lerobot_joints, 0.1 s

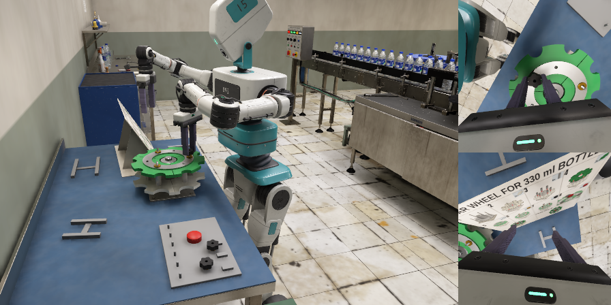R joints 110 78 -85 114 -76 111 79, 360 -379 257, 0 0 -100, -64 -77 0, 98. L joints 94 20 -83 115 96 -96 -146, 337 30 170, 0 0 -100, 88 48 0, 36. Torso joints 401. Base. Camera 897 1263 699, -48 -79 -37, -86 52 1
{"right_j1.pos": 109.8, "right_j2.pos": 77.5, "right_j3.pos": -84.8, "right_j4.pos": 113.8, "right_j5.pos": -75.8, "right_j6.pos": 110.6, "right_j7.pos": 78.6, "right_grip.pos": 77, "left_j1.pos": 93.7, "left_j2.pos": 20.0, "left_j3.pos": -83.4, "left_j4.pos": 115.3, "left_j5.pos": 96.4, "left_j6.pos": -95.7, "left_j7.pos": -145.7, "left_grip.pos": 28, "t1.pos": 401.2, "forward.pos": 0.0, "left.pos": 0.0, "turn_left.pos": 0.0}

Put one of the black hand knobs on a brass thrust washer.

{"right_j1.pos": 109.8, "right_j2.pos": 77.6, "right_j3.pos": -84.8, "right_j4.pos": 113.8, "right_j5.pos": -75.8, "right_j6.pos": 110.6, "right_j7.pos": 78.5, "right_grip.pos": 77, "left_j1.pos": 93.2, "left_j2.pos": 19.7, "left_j3.pos": -82.8, "left_j4.pos": 115.3, "left_j5.pos": 96.1, "left_j6.pos": -96.2, "left_j7.pos": -156.4, "left_grip.pos": 39, "t1.pos": 401.2, "forward.pos": -0.1, "left.pos": 0.0, "turn_left.pos": 0.0}
